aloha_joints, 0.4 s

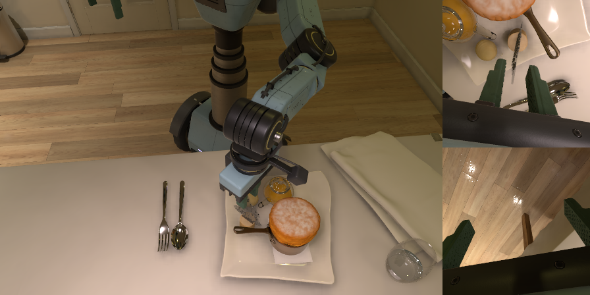R joints 110 30 -83 101 -69 103 -106, 400 -105 283, 0 0 -100, 0 100 0, 110. L joints 79 44 -50 43 61 -106 -98, 551 505 138, -2 -1 -100, 100 -1 -2, 26. Torso joints 164. Camera 825 687 684, -47 -43 -77, -65 76 -2
[1.379, 0.760, -0.876, 0.748, 1.060, -1.849, -1.713, 0.24, 1.919, 0.524, -1.453, 1.763, -1.211, 1.791, -1.844, 1.00, 0.164]

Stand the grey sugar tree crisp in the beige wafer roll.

[1.394, 0.754, -0.878, 0.733, 1.055, -1.856, -1.720, 0.28, 1.919, 0.524, -1.453, 1.763, -1.211, 1.791, -1.844, 1.00, 0.164]
